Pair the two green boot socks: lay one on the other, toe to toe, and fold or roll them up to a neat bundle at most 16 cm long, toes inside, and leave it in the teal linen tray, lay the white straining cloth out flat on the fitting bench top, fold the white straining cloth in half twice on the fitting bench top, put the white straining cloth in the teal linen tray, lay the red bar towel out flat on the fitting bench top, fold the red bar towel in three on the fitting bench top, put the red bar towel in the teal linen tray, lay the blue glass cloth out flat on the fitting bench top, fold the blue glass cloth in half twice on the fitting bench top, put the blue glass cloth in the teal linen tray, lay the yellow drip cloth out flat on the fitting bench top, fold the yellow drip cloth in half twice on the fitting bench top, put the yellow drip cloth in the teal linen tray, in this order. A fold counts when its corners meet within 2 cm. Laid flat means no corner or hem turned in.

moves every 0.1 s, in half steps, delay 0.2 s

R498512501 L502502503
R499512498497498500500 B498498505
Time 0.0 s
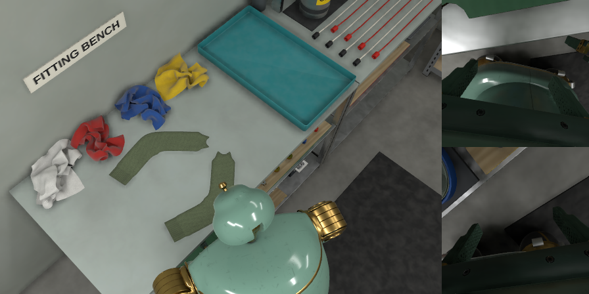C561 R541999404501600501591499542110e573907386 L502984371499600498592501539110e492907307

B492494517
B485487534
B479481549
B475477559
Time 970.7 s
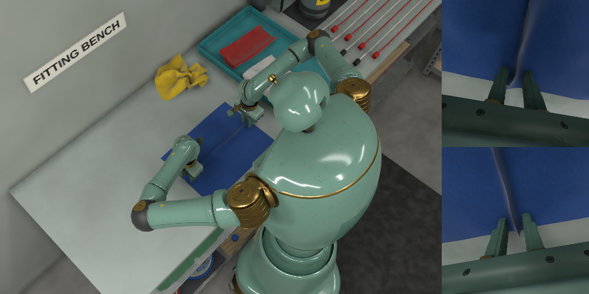C561 R533894494500600501426500567023e598810522 L477894435497600500571502430023e458821364

R506508498499500498497 L502508496500500500497
hold
R504508499502500499497
R504508499502500499490 L503506498498500501500
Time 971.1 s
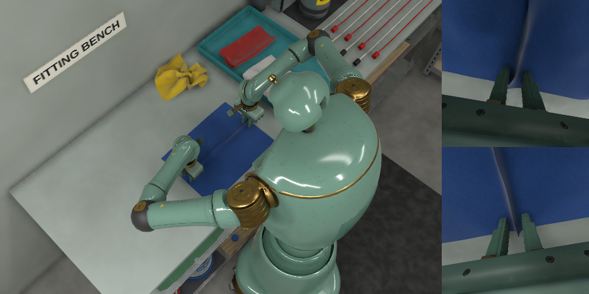C561 R533894494500600501426500567020e598810522 L477894435498600500571502430020e458821363

hold
R506508498500500500509 L503508498
hold
hold
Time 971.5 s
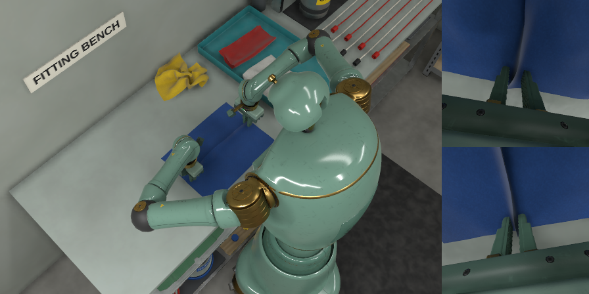C561 R533894494500600501426500567011e598810522 L477894435498600500571502430020e458821364

R506508498500500497497 L503506498500500500497
hold
R504508499502500499497 L502508496498500501497
L502508496498500501497
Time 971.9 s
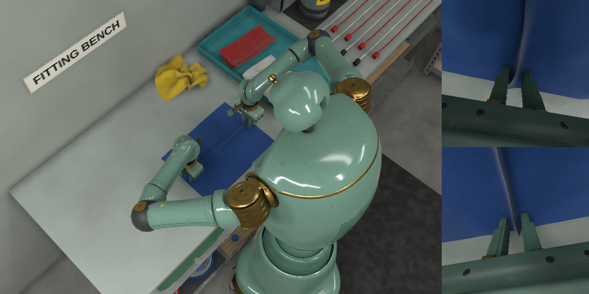C561 R534894494500600501426500567017e598810522 L477894435498600500571502430019e458821364

hold
L503506498
R506508498500500500497 L503506498498500501497
L503508498
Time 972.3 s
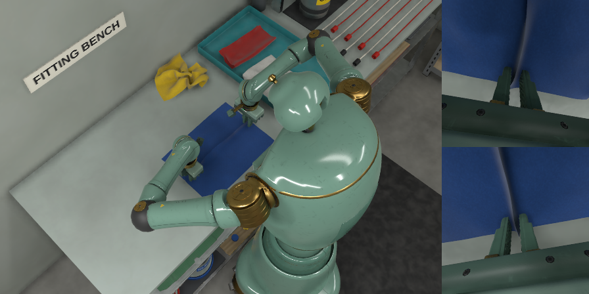C561 R534894494501600501426500568014e598810522 L477894435498600500571502430015e458821364

R506508498502500499497 L503508498500500500497
hold
R504508499500500497497 L502506496500500500497
hold
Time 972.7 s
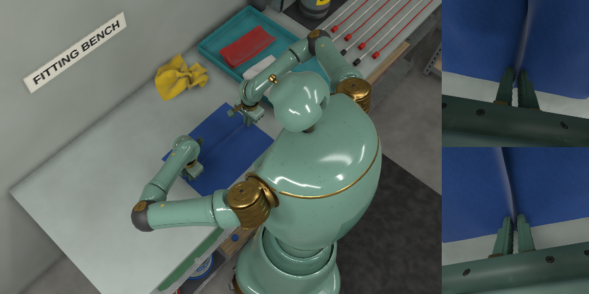C561 R534894494500600501426499568008e598810522 L477894435498600500571502430009e458821364

R504508499500500500500 L503508498498500501497
hold
R504508499502500499497
hold
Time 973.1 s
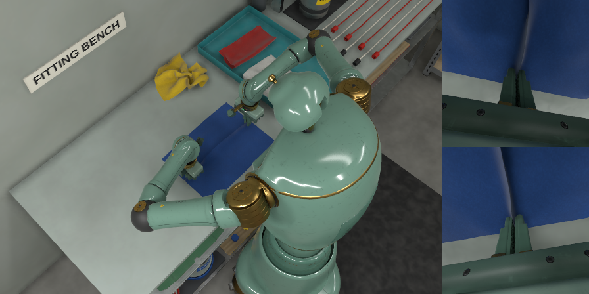C561 R534894494500600501426500568003e598810522 L477894435497600500571502430002e458821363

hold
R504508499500500500507 L503506498500500500507
hold
hold
